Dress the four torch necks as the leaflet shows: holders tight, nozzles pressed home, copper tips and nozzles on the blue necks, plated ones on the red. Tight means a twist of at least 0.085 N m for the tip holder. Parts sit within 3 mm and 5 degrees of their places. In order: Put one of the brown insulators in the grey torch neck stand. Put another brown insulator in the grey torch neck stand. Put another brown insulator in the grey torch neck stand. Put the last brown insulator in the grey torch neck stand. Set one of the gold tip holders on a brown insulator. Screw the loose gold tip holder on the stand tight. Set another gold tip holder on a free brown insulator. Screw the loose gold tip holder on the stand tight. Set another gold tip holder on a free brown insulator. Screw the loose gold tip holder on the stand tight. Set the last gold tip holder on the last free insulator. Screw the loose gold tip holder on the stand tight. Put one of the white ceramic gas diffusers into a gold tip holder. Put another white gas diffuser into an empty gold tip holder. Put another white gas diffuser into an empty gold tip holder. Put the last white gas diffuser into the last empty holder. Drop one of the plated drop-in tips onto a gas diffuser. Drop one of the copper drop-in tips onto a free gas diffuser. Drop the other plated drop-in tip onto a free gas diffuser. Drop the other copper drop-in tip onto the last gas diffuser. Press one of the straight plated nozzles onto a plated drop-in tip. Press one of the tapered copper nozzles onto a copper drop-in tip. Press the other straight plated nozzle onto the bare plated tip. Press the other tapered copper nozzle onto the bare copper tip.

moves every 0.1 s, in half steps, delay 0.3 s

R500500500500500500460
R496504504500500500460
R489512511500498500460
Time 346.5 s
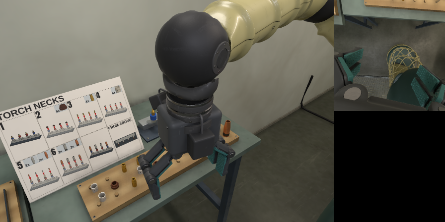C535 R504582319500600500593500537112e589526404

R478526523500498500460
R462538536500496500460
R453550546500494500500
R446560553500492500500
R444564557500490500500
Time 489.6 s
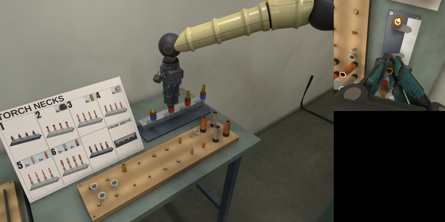C535 R500630456500600500446500584012e610537424

hold
hold
R500498500
hold
hold
hold
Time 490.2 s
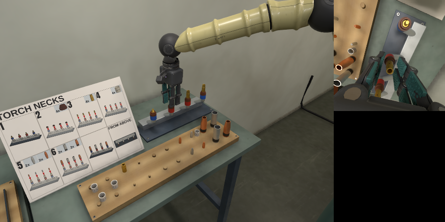C535 R500630456500600500439500579030e611539425

hold
R500498500
R500488500
R499474499500498500500
R499456496500492500500
R494446489500482500500
R481454468500464500500
R465470444500444500500
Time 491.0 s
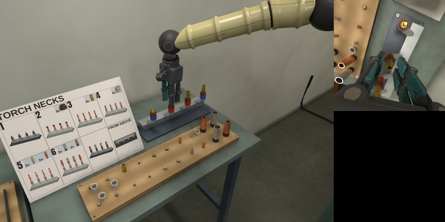C535 R500626456500600500437500578030e612538425

R454490427500426500500
R448504419500412500500
R449514420499406499500
R452520423499404499500
R455522428499404501500
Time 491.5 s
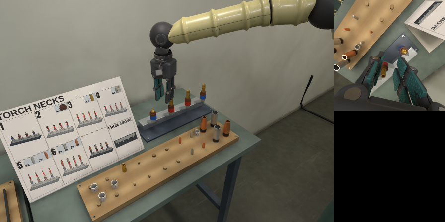C535 R492618443500600500408500539030e609536423

R457524430499404501500
R458526431499404501500
R457528433500404500500
R457530433500404500500
R460530433500406500500
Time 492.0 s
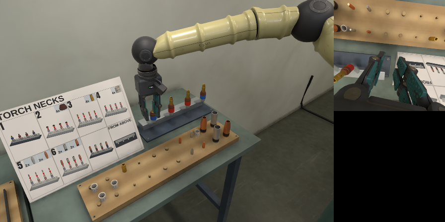C535 R479624423500600500413500451030e599545423

R457534430499404501500
R455536428499404501500
R455542428500408500500
R457544430500418500500
R464540440499434501500
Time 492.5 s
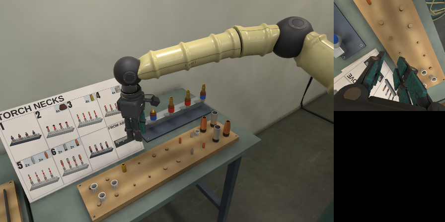C535 R468632404500600500485500401030e587556421

R474534455500452503500
R484526473501470501500
R493518487500484500500
R497510494499492501500
hold
